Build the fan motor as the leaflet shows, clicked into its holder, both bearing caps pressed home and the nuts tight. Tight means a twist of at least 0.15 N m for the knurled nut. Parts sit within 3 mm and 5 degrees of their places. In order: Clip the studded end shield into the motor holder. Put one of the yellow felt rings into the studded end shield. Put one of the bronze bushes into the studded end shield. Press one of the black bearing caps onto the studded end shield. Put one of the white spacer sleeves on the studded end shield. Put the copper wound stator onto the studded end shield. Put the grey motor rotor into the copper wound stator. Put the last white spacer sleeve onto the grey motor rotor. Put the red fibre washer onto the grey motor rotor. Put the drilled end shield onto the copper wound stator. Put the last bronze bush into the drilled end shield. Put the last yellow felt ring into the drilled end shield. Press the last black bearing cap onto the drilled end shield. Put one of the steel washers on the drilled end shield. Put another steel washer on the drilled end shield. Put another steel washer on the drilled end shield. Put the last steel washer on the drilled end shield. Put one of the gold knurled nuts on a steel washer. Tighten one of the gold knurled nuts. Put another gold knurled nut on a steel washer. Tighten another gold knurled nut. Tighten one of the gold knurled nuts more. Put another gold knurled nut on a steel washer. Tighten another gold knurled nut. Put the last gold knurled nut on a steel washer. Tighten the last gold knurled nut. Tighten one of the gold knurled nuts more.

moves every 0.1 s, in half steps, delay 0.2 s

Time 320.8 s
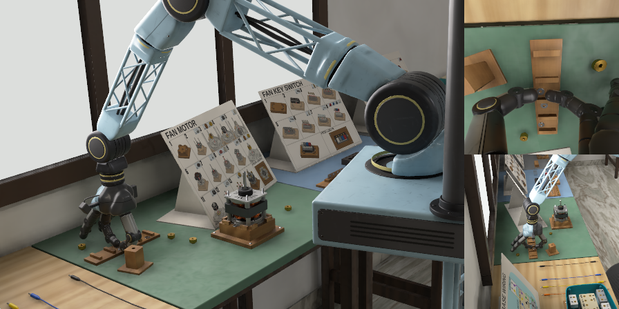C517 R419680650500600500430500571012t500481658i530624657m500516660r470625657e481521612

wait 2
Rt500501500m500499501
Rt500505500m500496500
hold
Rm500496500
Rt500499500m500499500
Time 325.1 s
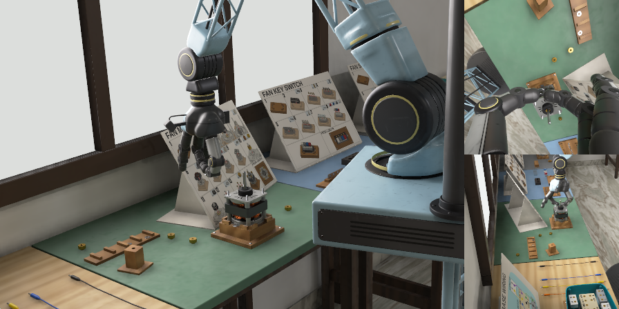C517 R482632652500600500461500592006t500484658i530600674m500513660r470601674e528470598

R570500538500520500500
R568500539501520497500
R568500539499520498500
R568508539500520500500
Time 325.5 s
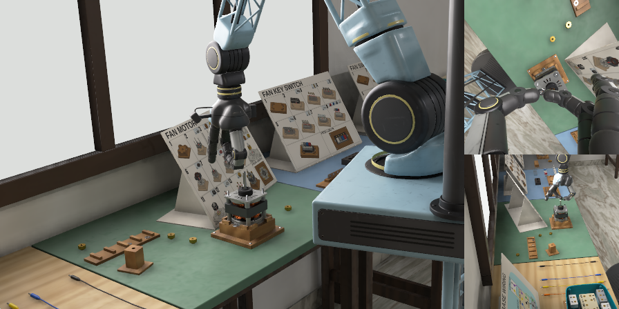C517 R498631660500600500475500597006t500484658i530600674m500513660r470601674e534469601

R566522538502520499500
R545544530501512497500
R524560520
R509558511500500500500
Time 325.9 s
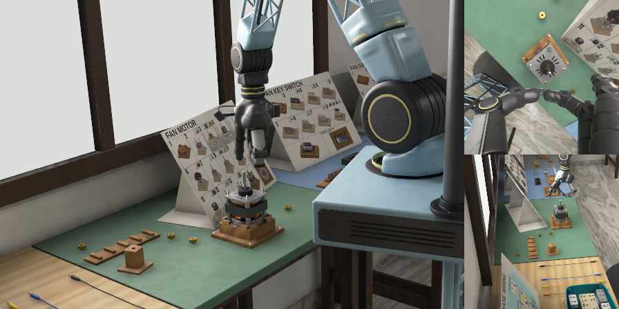C517 R511636667500600500488500599006t500484658i530600674m500513660r470601674e536471608

R504542505
R502522499
hold
hold
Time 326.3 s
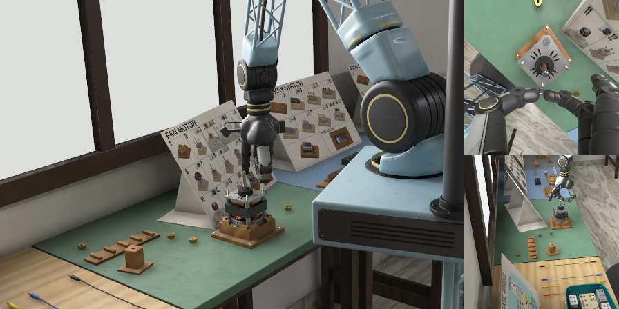C517 R512645669500600499488501599006t500484658i530600674m500513660r470601674e533476615

hold
Rt500503498m500496499
hold
R500502500
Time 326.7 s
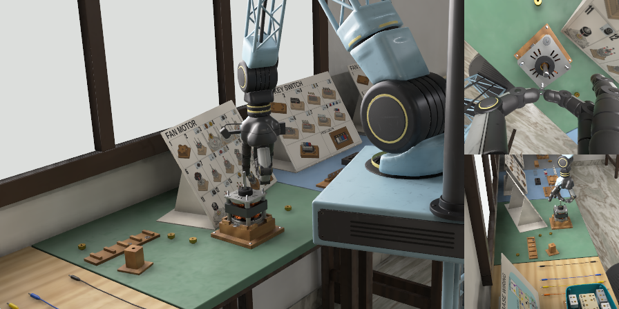C517 R512645669500600500488500599006t500484658i530600674m500513660r470601674e533476615

R499504503
R499508503
R501510502
R501512502
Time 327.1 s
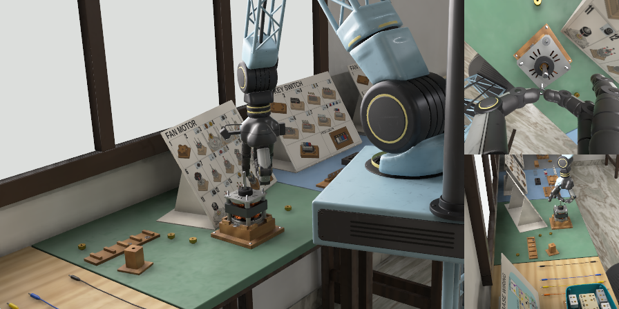C517 R512646669500600500488500599006t500484658i530600674m500514661r470601674e533477616

R499510503
R498508501
R500506500
hold
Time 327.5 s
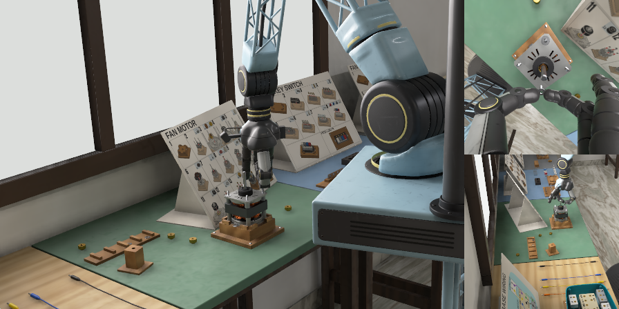C517 R512649670500600500488501599006t500484658i530600674m500514661r470601674e532478618

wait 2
R499500498t500504498m500495497
R499502498
R499504498
R499504498
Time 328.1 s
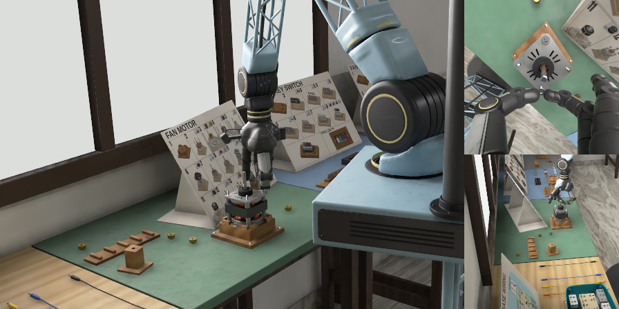C517 R512649670500600500488500599006t500484658i530600674m500514660r470601674e532478618

hold
R500502500
hold
hold
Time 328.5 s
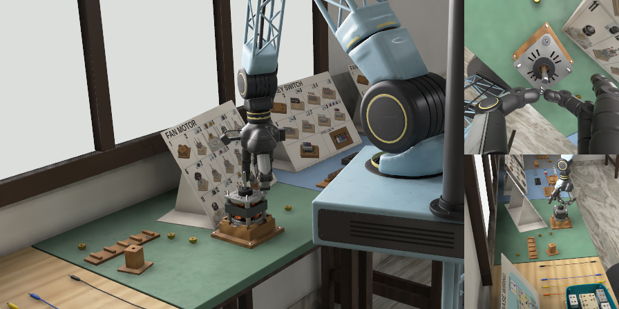C517 R512650669500600500488500599006t500484658i530600674m500514661r470601674e532479619

hold
R500502500
R500504500
R500506500
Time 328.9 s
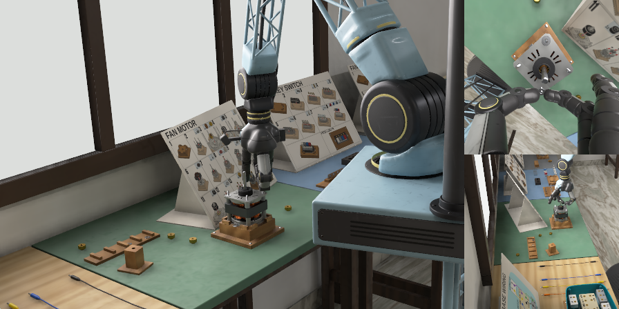C517 R512650669500600500488500599006t500484658i530600674m500514660r470601674e531479619

R500506500
R500506500
Rt500502499m500496498
R500504500
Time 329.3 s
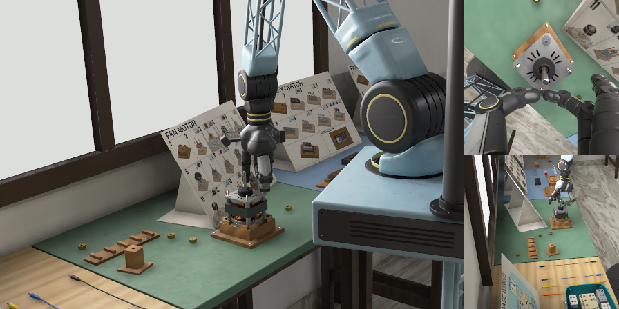C517 R512651669500600500488500599004t500485657i530600674m500512659r470601674e531479619

R500504500
R500504500
R501504502
hold
